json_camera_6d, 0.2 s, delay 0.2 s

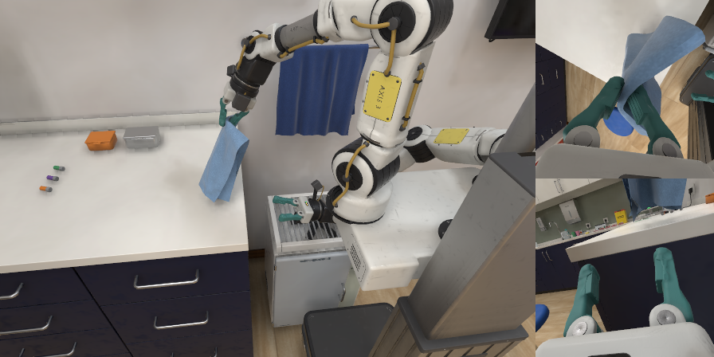R 37 88 908, -93 -8 -35, -22 -63 74, 60. L -101 -140 768, -47 71 52, 87 29 39, 2. Camera 1523, 1 -77 -64
{"right": {"position": [0.037, 0.088, 0.908], "rotation": [0.279, -0.771, -0.573, -0.220, -0.632, 0.743], "gripper": 0.060}, "left": {"position": [-0.101, -0.140, 0.768], "rotation": [-0.125, -0.641, 0.758, 0.875, 0.289, 0.389], "gripper": 0.002}}

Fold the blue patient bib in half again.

{"right": {"position": [0.037, 0.088, 0.909], "rotation": [0.278, -0.770, -0.574, -0.219, -0.632, 0.743], "gripper": 0.060}, "left": {"position": [-0.047, -0.148, 0.781], "rotation": [-0.123, -0.638, 0.760, 0.857, 0.317, 0.406], "gripper": 0.004}}
